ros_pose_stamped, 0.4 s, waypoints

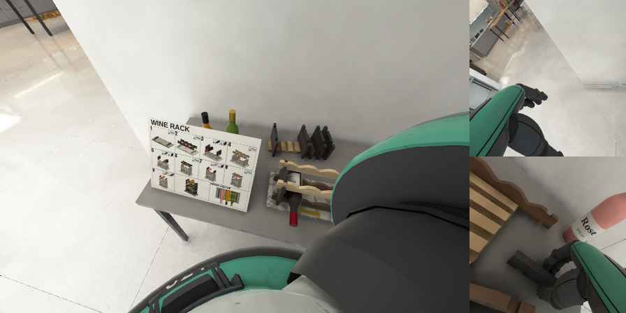R -117 -713 20, 0 2 -100, -61 -79 -1, 17, tips 15 31 125, 24 64 125, 7 63 126, -10 42 57, -22 41 51. L 484 356 567, 0 0 -100, -100 0 0, 96, tips 15 12 123, 21 -106 124, 4 -106 125, -13 -107 122, -28 -104 102. Base. Head -27 50. Camera 80 -35 657, 55 -29 -78, -45 -89 1
right_pose: {position: {x: -0.1175, y: -0.7128, z: 0.0200}, orientation: {x: -0.946, y: 0.325, z: 0.005, w: 0.008}}
right_gripper: {position: 0.0174}
right_thumb: {thumb_x: 0.0145, thumb_y: 0.0313, thumb_z: 0.1251}
right_index: {index_x: 0.0238, index_y: 0.0640, index_z: 0.1250}
right_middle: {middle_x: 0.0067, middle_y: 0.0633, middle_z: 0.1256}
right_ring: {ring_x: -0.0099, ring_y: 0.0422, ring_z: 0.0568}
right_little: {little_x: -0.0217, little_y: 0.0414, little_z: 0.0515}
left_pose: {position: {x: 0.4838, y: 0.3556, z: 0.5668}, orientation: {x: 0.707, y: -0.707, z: 0.000, w: 0.001}}
left_gripper: {position: 0.0960}
left_thumb: {thumb_x: 0.0150, thumb_y: 0.0120, thumb_z: 0.1231}
left_index: {index_x: 0.0211, index_y: -0.1057, index_z: 0.1242}
left_middle: {middle_x: 0.0040, middle_y: -0.1062, middle_z: 0.1253}
left_ring: {ring_x: -0.0126, ring_y: -0.1069, ring_z: 0.1215}
left_little: {little_x: -0.0282, little_y: -0.1044, little_z: 0.1022}
base: {forward: 0.0000, left: 0.0000, turn_left: 0.000}
head: {pan: -0.470, tilt: 0.873}

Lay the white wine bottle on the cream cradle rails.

right_pose: {position: {x: -0.1170, y: -0.7120, z: 0.0286}, orientation: {x: -0.946, y: 0.325, z: 0.005, w: 0.008}}
right_gripper: {position: 0.0226}
right_thumb: {thumb_x: 0.0145, thumb_y: 0.0282, thumb_z: 0.1241}
right_index: {index_x: 0.0238, index_y: 0.0653, index_z: 0.1251}
right_middle: {middle_x: 0.0066, middle_y: 0.0658, middle_z: 0.1256}
right_ring: {ring_x: -0.0099, ring_y: 0.0402, ring_z: 0.0628}
right_little: {little_x: -0.0207, little_y: 0.0394, little_z: 0.0575}
left_pose: {position: {x: 0.4840, y: 0.3556, z: 0.5667}, orientation: {x: 0.707, y: -0.707, z: 0.000, w: 0.001}}
head: {pan: -0.468, tilt: 0.872}
